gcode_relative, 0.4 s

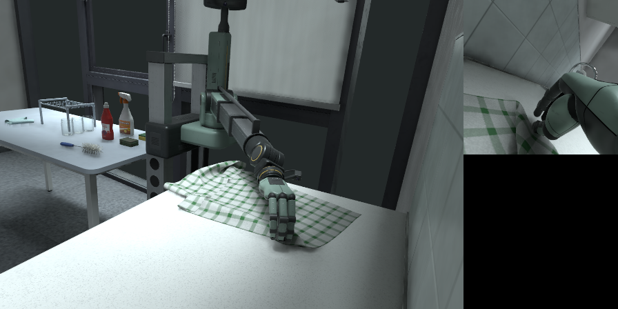R 703 -775 930, 31 -48 -82, 44 -69 57, 8, tips 15 37 124, 21 59 126, 4 60 126, -13 60 122. Camera 869 -1353 1292, -45 84 -30, 87 49 7

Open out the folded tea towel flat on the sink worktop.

G91 G1 X12.9 Y-26.7 Z-0.1 A-2.9 B-1.9 C-0.7 S12.0
M100 (thumb) 0.2 -1.8 -0.2
